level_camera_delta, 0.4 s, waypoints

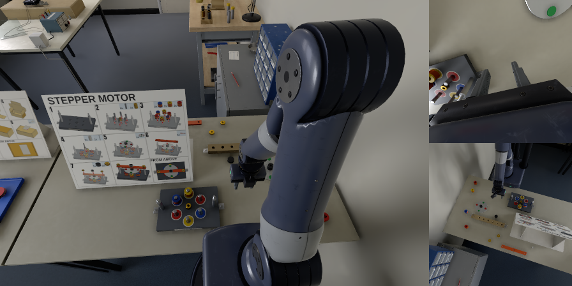R 108 663 306, 0 100 0, 100 0 6, 47. Base. Head -3 53. Camera 758, 0 80 60, 100 0 0

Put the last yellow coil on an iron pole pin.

R645505502 B500500500 E500500
